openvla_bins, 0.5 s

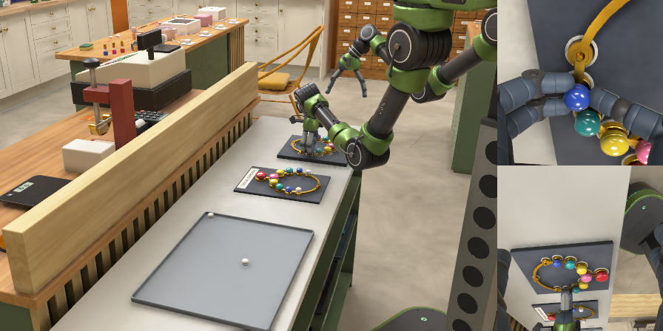R 392 -295 2174, -8 98 17, 95 13 -30, 126, tips 0 -75 146, 12 74 147, -12 74 147. L 223 -48 1979, -4 94 34, 43 -29 85, 10, tips 0 14 129, 12 -13 130, -12 -13 130. Base. Camera 1608, 0 -91 -41

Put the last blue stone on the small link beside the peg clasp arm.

128 128 128 128 128 128 255 128 128 128 128 128 128 128 128 128 128 130 129 128 128 128 0 128 128 128 128 128 128 128 128 128 128 128 128
